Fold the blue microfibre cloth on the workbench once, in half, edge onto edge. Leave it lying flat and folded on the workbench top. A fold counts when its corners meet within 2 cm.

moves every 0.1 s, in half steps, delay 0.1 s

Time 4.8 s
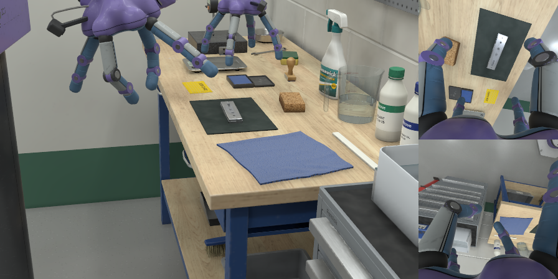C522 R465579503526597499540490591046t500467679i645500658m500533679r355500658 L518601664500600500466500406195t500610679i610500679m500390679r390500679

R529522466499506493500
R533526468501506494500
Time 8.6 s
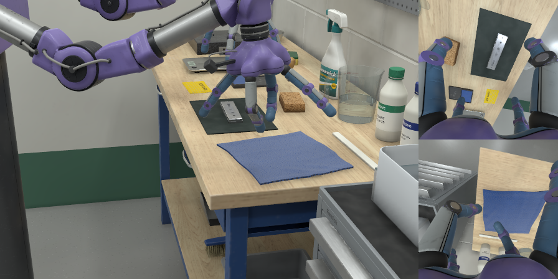C522 R526611554515599496539497592046t500467679i646500658m500533679r354500658 L518601664500600500466500406195t500610679i610500679m500390679r390500679

hold
R500506500
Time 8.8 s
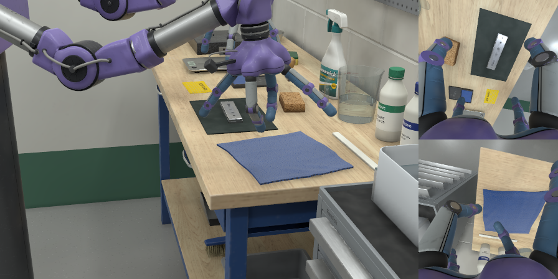C522 R526611554515599496539498592046t500467679i646500658m500533679r354500658 L518601664500600500466500406195t500610679i610500679m500390679r390500679

R503532499501500503500
R505564498501500507500
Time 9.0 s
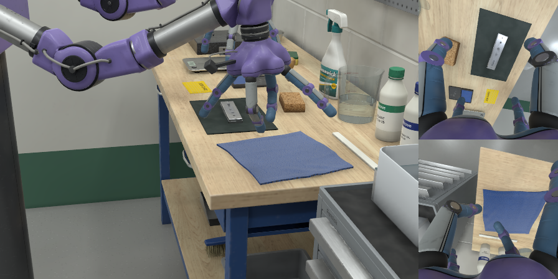C522 R526612554515599496539498592046t500467679i646500658m500533679r354500658 L518601664500600500466500406195t500610679i610500679m500390679r390500679

R506586497502500510500
R507590495502500510500
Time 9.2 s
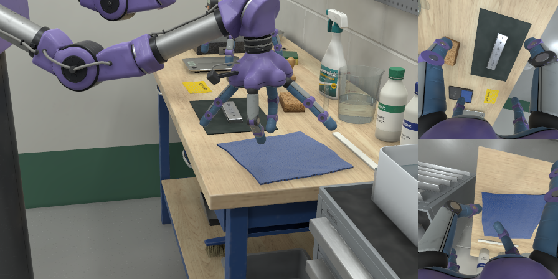C522 R526620554511599497539499592046t500467679i646500658m500533679r354500658 L518601664500600500466500406195t500610679i610500679m500390679r390500679

R507582495501500507500
R506570497502500505500
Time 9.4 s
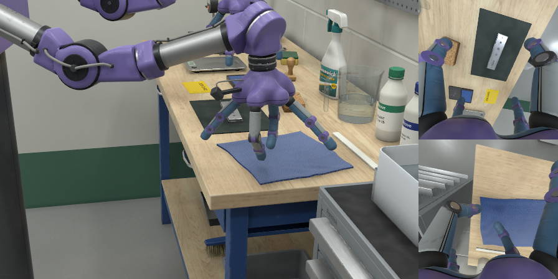C522 R527630553507600498539499592046t500467679i646500658m500533679r354500658 L518601664500600500466500406195t500610679i610500679m500390679r390500679

R504552497501500503500
R502534496499500502500
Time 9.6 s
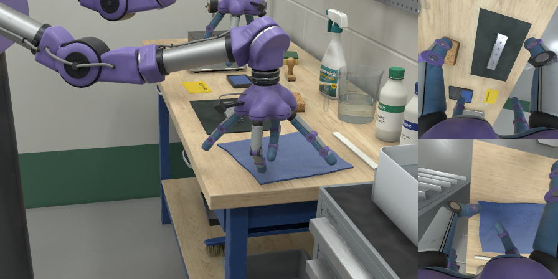C522 R527637553505600498539500592046t500467679i646500658m500533679r354500658 L518601664500600500466500406195t500610679i610500679m500390679r390500679

R501516498
hold
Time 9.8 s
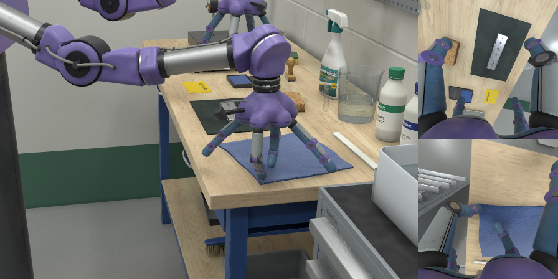C522 R528640553504600498539500592046t500467679i646500658m500533679r354500658 L518601664500600500466500406195t500610679i610500679m500390679r390500679

hold
hold
